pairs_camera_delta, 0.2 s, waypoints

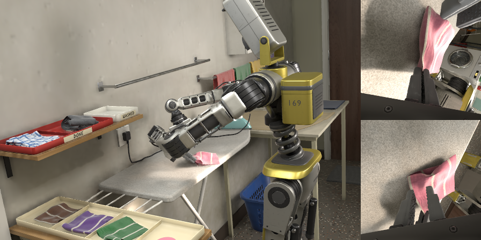R 50 122 1890, 43 90 -5, 90 -43 -10, 20. L 55 173 1801, 74 55 38, 63 -77 -11, 2. Base. Camera 1513, -10 -97 -24

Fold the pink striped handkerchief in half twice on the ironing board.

R: position x=+6 y=+0 z=-4 rotation rx=-3.0 ry=+3.4 rz=+5.0 grip=-2 | L: position x=+0 y=+0 z=+0 rotation rx=-0.1 ry=+0.0 rz=+0.0 grip=-2 | base forward=+0 left=+0 turn_left=+0.0
